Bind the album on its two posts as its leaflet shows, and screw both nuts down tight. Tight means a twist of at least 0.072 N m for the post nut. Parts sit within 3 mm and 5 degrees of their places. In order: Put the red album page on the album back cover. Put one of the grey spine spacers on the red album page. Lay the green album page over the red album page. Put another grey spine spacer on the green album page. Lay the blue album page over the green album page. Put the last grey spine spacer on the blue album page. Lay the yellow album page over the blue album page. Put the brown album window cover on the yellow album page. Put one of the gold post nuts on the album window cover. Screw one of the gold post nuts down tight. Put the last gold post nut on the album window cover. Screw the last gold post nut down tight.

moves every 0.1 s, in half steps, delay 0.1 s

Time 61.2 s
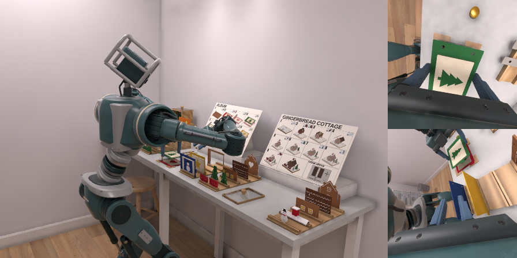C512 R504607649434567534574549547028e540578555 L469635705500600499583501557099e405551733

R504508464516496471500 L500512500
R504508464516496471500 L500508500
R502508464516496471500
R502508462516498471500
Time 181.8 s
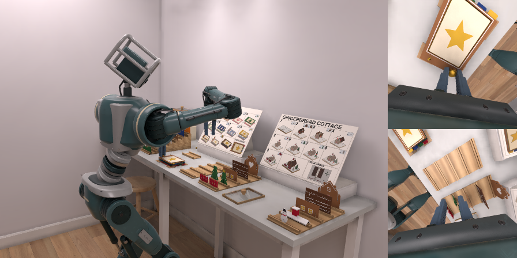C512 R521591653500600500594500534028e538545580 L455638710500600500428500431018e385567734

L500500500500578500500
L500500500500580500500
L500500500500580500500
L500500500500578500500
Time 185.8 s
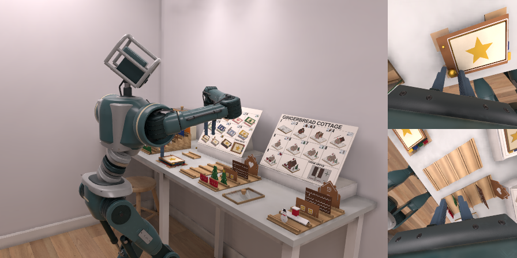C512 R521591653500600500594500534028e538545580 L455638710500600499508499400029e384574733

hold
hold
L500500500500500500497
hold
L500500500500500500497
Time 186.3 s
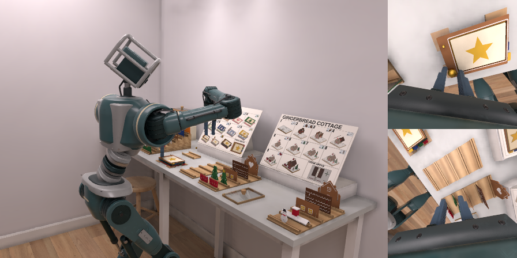C512 R521591653500600500594500534028e538545580 L455638710500600499509499400026e384574733

hold
L500500500500500500497
hold
L500500500500500500497
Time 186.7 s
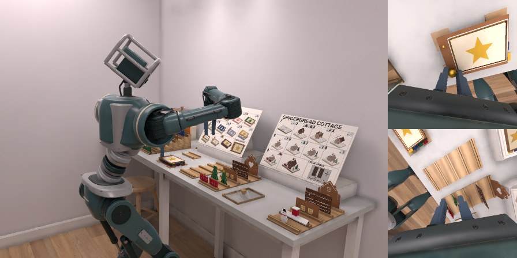C512 R521591653500600500594500534028e538545580 L455638710500600499509499400020e384574733

hold
L500500500500500500497
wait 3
L500500500500500500497
hold
hold
L500500500500512500500
L500500500500544500500
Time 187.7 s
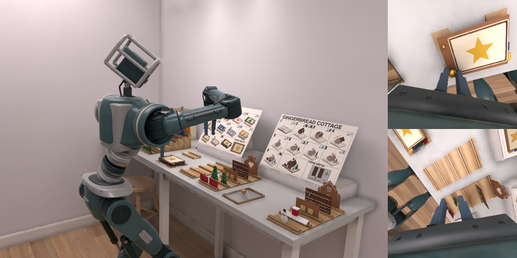C512 R521591653500600500594500534028e538545580 L455638710500600499505499400018e384574733

L500500500500570500500
L500500500500578500500
L500500500500578500500
L500500500500578500500
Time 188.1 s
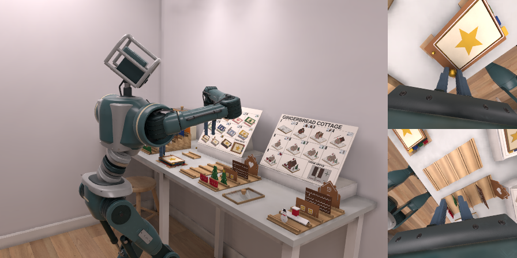C512 R521591653500600500594500534028e538545580 L455638710500600500452499412018e384574733

L500500500500580500500
L500500500500580500500
L500500500498578500500
L500500500498578500500
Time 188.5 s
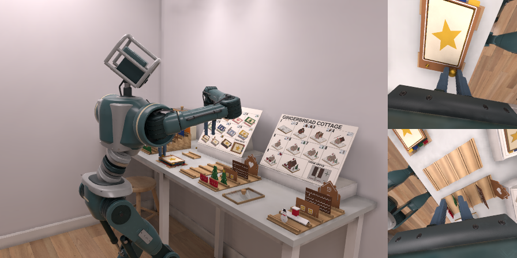C512 R521591653500600500594500534028e538545580 L455638710499600499411499455018e384573733

L500500500500578500500
L498500498500580500500
L498500498500580500500
L500500500500578500500
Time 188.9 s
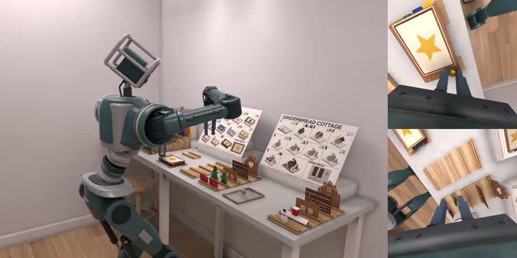C512 R521591653500600500594500534028e538545580 L454638710499600500401499513018e384573733

L500500500500578500500
L500500500498580500500
L500500500498578500500
L500500500500578500500
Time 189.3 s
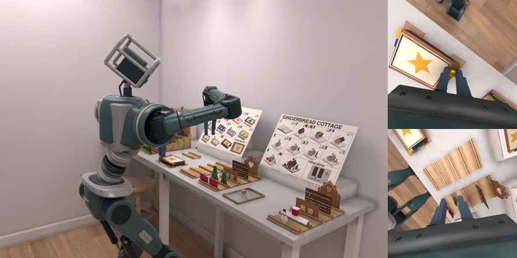C512 R521591653500600500594500534028e538545580 L454638711499600499425500567018e384573734

L500500500500578500500
L500500500500580500500
L500500500500578500500
L500500500500566500500
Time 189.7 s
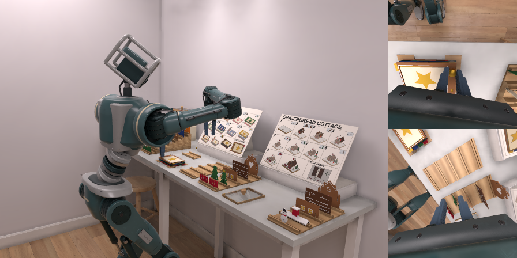C512 R521591653500600500594500534028e538545580 L455638711499600500476500597018e384573734

L500500500500536500500
hold
hold
L500500500500500500511
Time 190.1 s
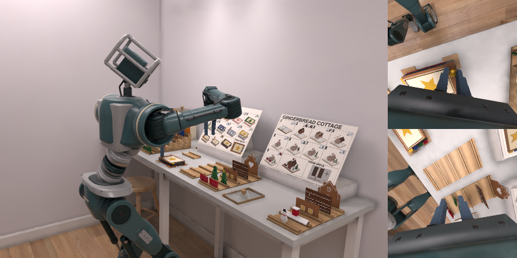C512 R521591653500600500594500534028e538545580 L455638711499600500492500600018e384573734

hold
hold
hold
hold
L500500500500482500500
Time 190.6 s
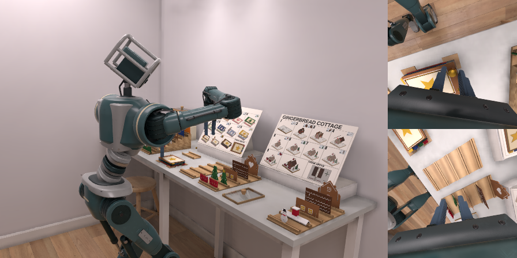C512 R521591653500600500594500534028e538545580 L455638711499600500492500600029e384573734

L500500500500436500500
L500500500500396500500
L500500500500382500500
L500500500500380500500
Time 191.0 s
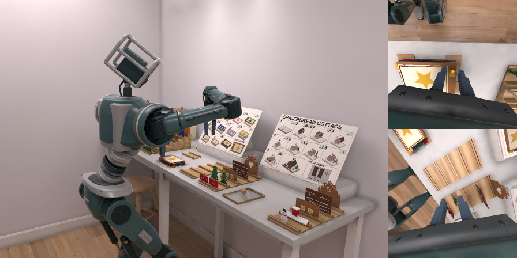C512 R521591653500600500594500534028e538545580 L454638711499600500441500581029e384574733

L500500500500382500500
L498500500500382500500
L500500502500382500500
L500500500500380502500
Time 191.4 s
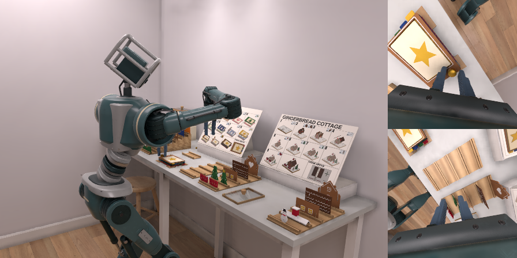C512 R521591653500600500594500534028e538545580 L454638710500600499400500505029e383576733

L502500500500380500500
L500500498500382500500
L500500500500382500500
L500500500500380500500
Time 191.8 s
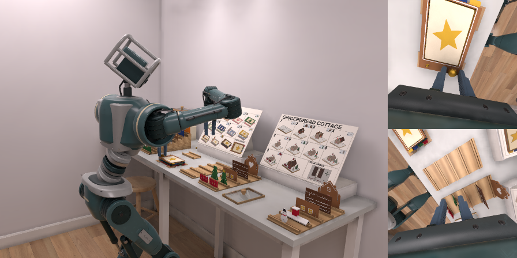C512 R521591653500600500594500534028e538545580 L455638710500600499434499425029e383578733

L500500500500380500500
L500500498500402500500
L500500500500446500500
L502500500
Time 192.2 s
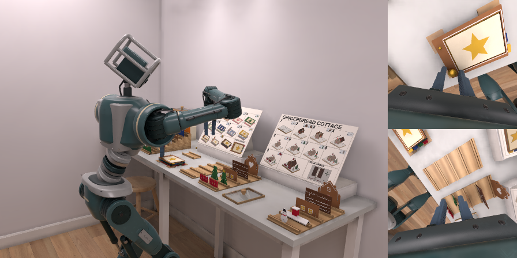C512 R521591653500600500594500534028e538545580 L455638710501600499506499400029e383579732

hold
L500500500
hold
hold
L500500500500500500497
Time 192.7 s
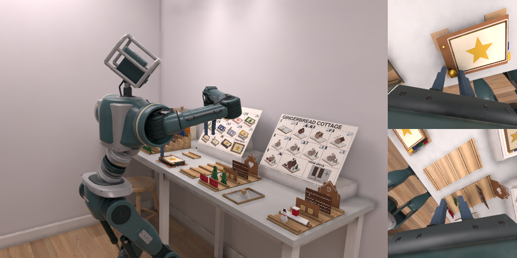C512 R521591653500600500594500534028e538545580 L455638710501600499508499400029e383579732

hold
L500500500500500500497
L500500500500500500497
L500500500500500500497
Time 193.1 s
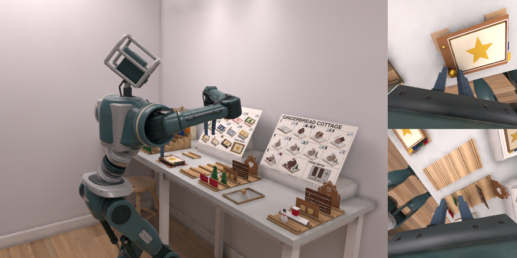C512 R521591653500600500594500534028e538545580 L455638710501600499508499400023e383579732

L500500500500500500497
L500500500500500500497
L500500500500500500497
L500500500500500500497
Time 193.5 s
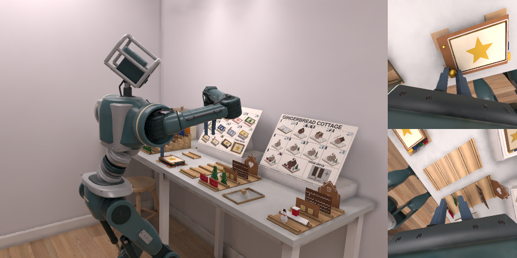C512 R521591653500600500594500534028e538545580 L455638710501600499508499400018e383579732

hold
L500500500500500500497
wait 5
L500500500500512500500
L500500500500542500500
L500500500500568500500
L500500500500578500500
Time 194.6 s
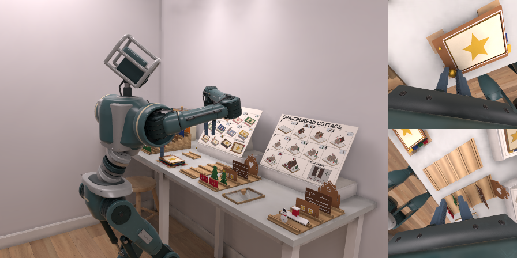C512 R521591653500600500594500534028e538545580 L455638710500600499480499402018e383579732

L500500500500580500500
L500500500500578500500
L500500500500578500500
L500500500500580500500
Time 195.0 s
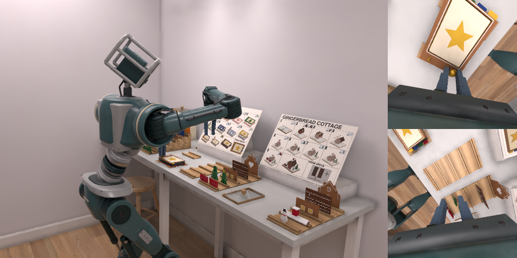C512 R521591653500600500594500534028e538545580 L455638710500600499428499430018e383579733

L500500500500580500500
L500500500500578500500
L500500500500578500500
L500500500500580500500
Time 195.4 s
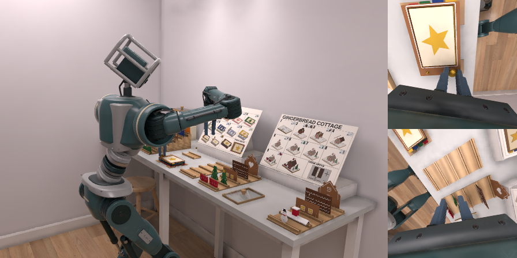C512 R521591653500600500594500534028e538545580 L454638710499600499401499483018e384578733

L500500500500580500500
L500500500500578500500
L500500500500578500500
L500500500498580500500
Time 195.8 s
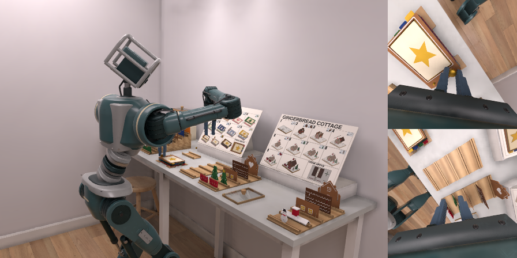C512 R521591653500600500594500534028e538545580 L454638711499600500409499542018e384578733

L500500500498580500500
L500500500500578500500
L500500500500578500500
L500500498500578500500
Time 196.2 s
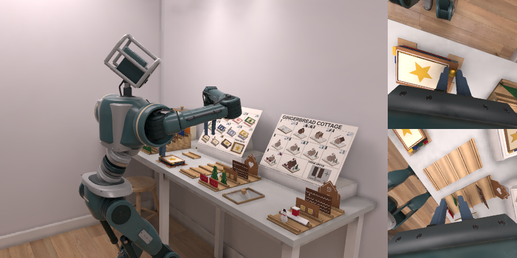C512 R521591653500600500594500534028e538545580 L454638711499600500448500586018e384577733

L500500498500580500500
L500500500500566500500
L500500500500536500500
hold
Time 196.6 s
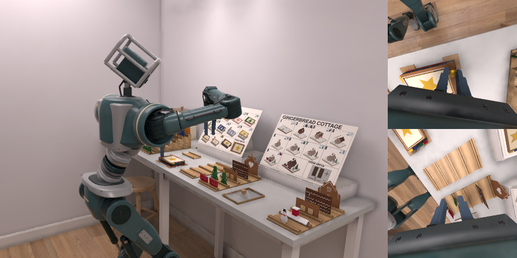C512 R521591653500600500594500534028e538545580 L455638711499600500492499600018e384577733

hold
L500500500500500500511
hold
hold
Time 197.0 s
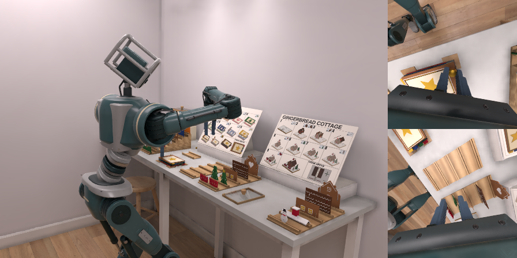C512 R521591653500600500594500534028e538545580 L455638711499600500492499600027e384577733

hold
hold
L500500500500482500500
L500500500500436500500
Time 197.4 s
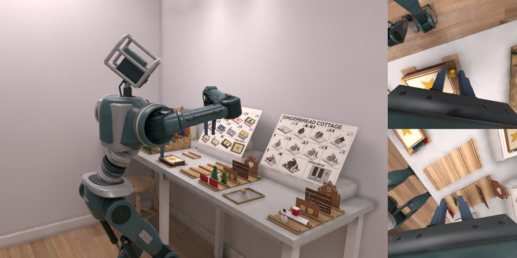C512 R521591653500600500594500534028e538545580 L454638711499600500487499599029e384577733

L500500500500396500500
L500500500500382500500
L500500500500382500500
L500500500500382500500
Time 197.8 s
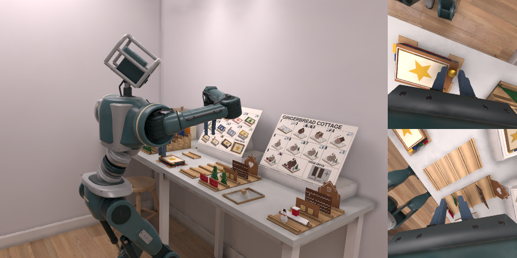C512 R521591653500600500594500534028e538545580 L454638711499600500418499558029e384579733

L500500500500380500500
L500500500500382500500
L500500500500380500500
L500500500500380502500
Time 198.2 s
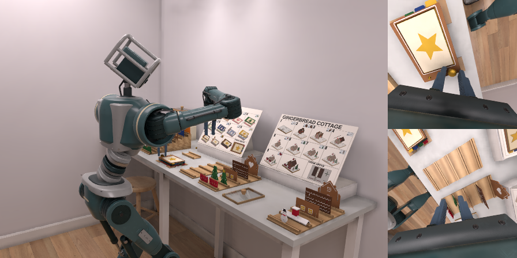C512 R521591653500600500594500534028e538545580 L454638710500600499404499472029e383580732

L500500500500382500500
L500502500500382500500
L500500500500380500500
L500500500500382500500
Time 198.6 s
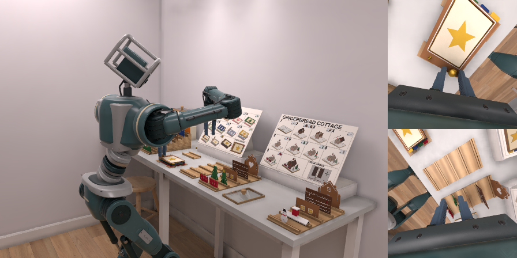C512 R521591653500600500594500534028e538545580 L455638710500600499462499407029e382582732

L502500498500400500500
L502500498500446500500
L502500500
hold
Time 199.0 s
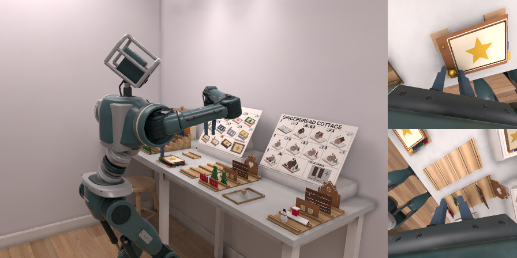C512 R521591653500600500594500534028e538545580 L455638710501600499508499400029e382583731

hold
hold
L498500500500500500497
hold
L500500500500500500497
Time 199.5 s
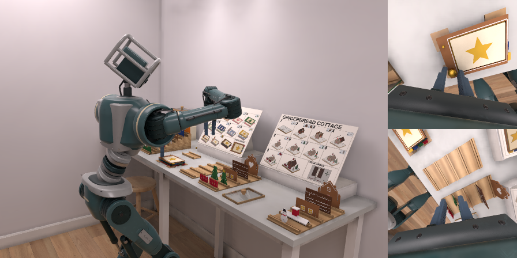C512 R521591653500600500594500534028e538545580 L455638710501600499508499400026e382583731

hold
L500500502500500500497
hold
L500500500500500500497
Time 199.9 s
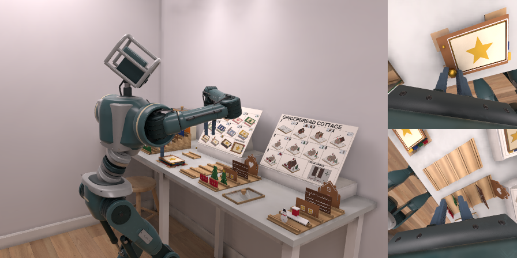C512 R521591653500600500594500534028e538545580 L455638710501600499508499400020e382583731

hold
L500500500500500500497
hold
hold
L500500500500500500497
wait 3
L500500500500512500500
L500500500500544500500
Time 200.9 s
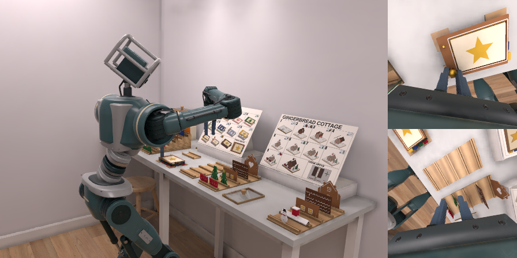C512 R521591653500600500594500534028e538545580 L455638710501600499504499400018e382583731

L500500500500568500500
L500500500500578500500
L502500500500578500500
L502500500500578500500
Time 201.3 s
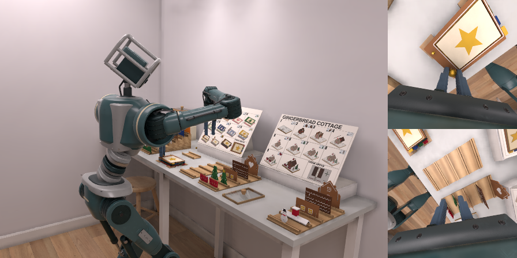C512 R521591653500600500594500534028e538545580 L455638710500600499451499413018e382583731

L500500498500578500500
L500500498500580500500
L500500498500580500500
L500500500500578500500
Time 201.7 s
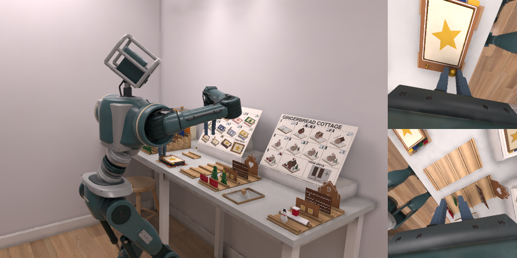C512 R521591653500600500594500534028e538545580 L455638710499600499411499455018e383582732

L500500500500578500500
L500500500500580500500
L500500500500580500500
L500500500500578500500
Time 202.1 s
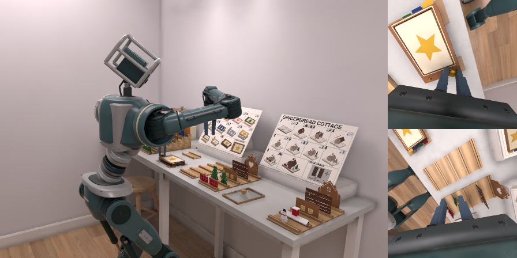C512 R521591653500600500594500534028e538545580 L454638710499600499401499514018e383581732

L500500500500578500500
L500500500500580500500
L500500500500580500500
L500500500500580500500
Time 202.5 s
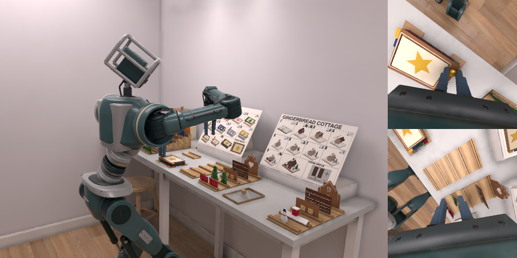C512 R521591653500600500594500534028e538545580 L454638711499600500426499567018e384581732

L500500500500578500500
L500500500498578500500
L500500500498578500500
L500500500500566500500
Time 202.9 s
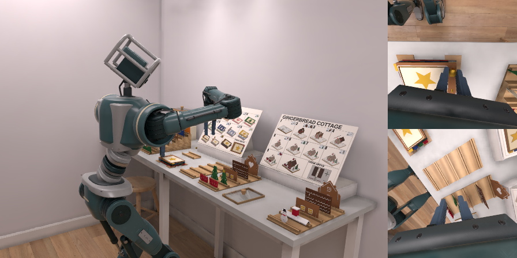C512 R521591653500600500594500534028e538545580 L455638711499600500476500597018e384580732

L500500500500536500500
L500500500500512500500
hold
hold
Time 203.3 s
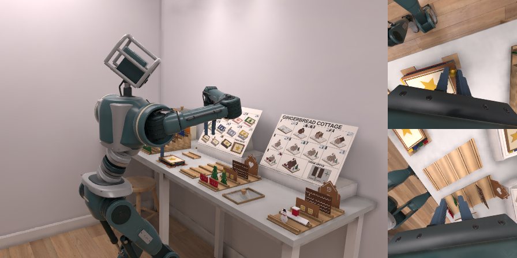C512 R521591653500600500594500534028e538545580 L455638711499600500493500600018e384580732

L500500500500500500511
hold
hold
hold
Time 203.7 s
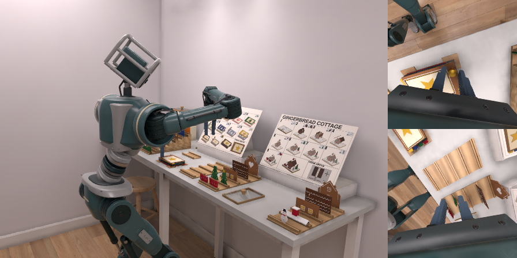C512 R521591653500600500594500534028e538545580 L455638711499600500493500600029e384580732

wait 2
L500500500500482500500
L500500500500436500500
L500500500500396500500
L498500500500384500500
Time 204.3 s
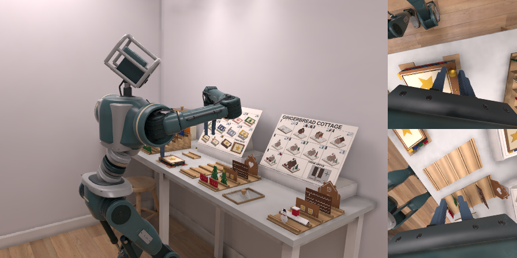C512 R521591653500600500594500534028e538545580 L455638711499600500462500592029e384581732

L500500500500382500500
L500500500500380500500
L500500500500380500500
L500500498500382500500
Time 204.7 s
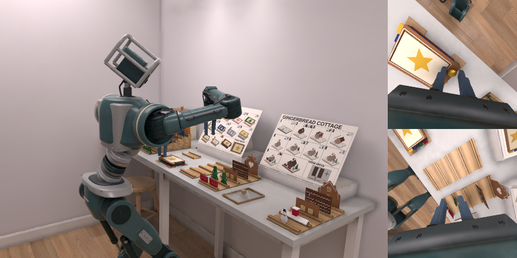C512 R521591653500600500594500534028e538545580 L454638711499600499404499527029e383583732

L500500500500382500500
L500500500500382502500
L500500500500382500500
L500500500500382500500
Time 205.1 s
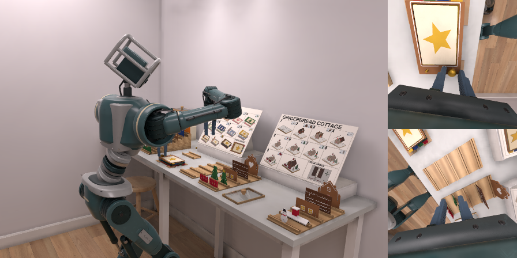C512 R521591653500600500594500534028e538545580 L455638710500600498418499442029e382585731

L500500500500382500500
L502500500500380500500
L502500500500400500500
L500500500500446500500
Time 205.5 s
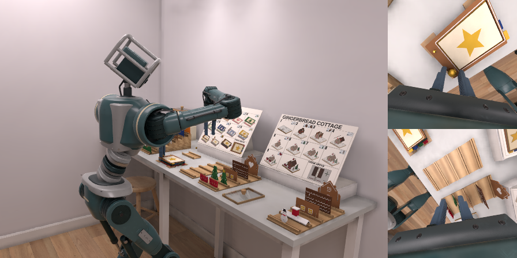C512 R521591653500600500594500534028e538545580 L455638710501600499492499400029e382587730

L498500500500484500500
hold
hold
hold
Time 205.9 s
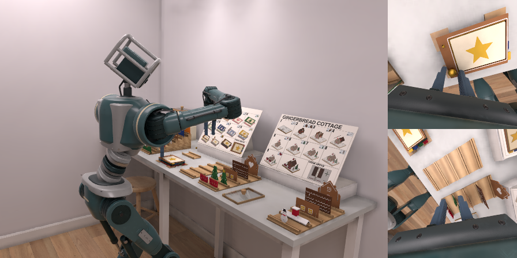C512 R521591653500600500594500534028e538545580 L455638710501600499507499400029e382587730

L502500500500500500497
hold
L500500500500500500497
hold
L500500500500500500497
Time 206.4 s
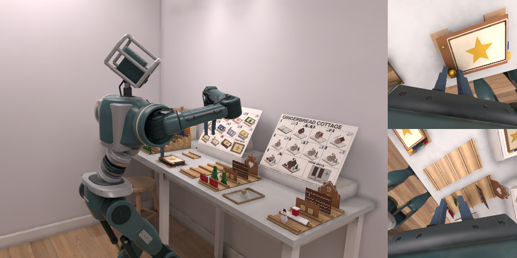C512 R521591653500600500594500534028e538545580 L455638710501600499507499400023e382587730

hold
L500500500500500500497
hold
L500500500500500500497
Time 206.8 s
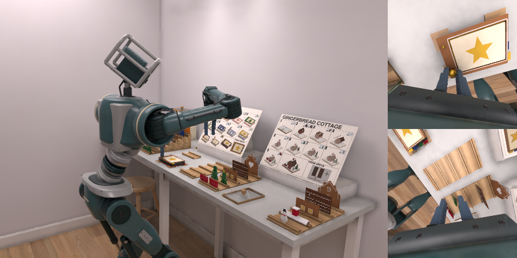C512 R521591653500600500594500534028e538545580 L455638710501600499507499400018e382587730

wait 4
L500500500500500500497
hold
hold
L500500500500512500500
L500500500500544500500
L500500500500568500500
L500500500500578500500
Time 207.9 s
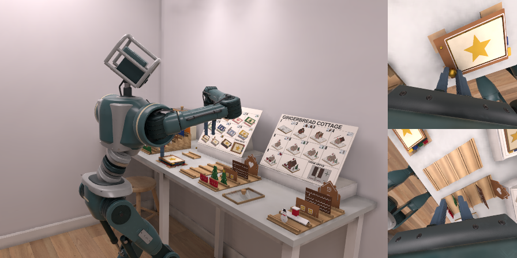C512 R521591653500600500594500534028e538545580 L455638710501600499485499401018e382586730

L500500500500578500500
L500500500500578500500
L500500500500578500500
L498500500500580500500
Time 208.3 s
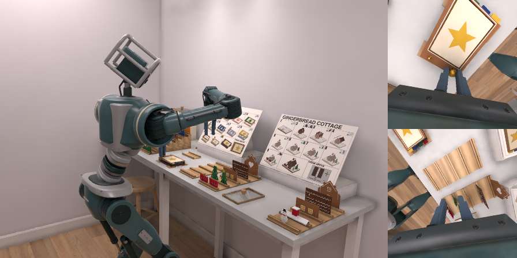C512 R521591653500600500594500534028e538545580 L455638710500600498433499426018e383585731

L498500500500580500500
L500500500500578500500
L500500500500578500500
L500500500500580500500
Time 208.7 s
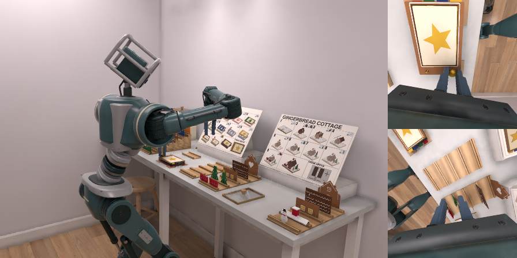C512 R521591653500600500594500534028e538545580 L454638710499600499403499477018e383584731

L500500500500580500500
L500500500500578500500
L500500500500578500500
L500500500500580500500
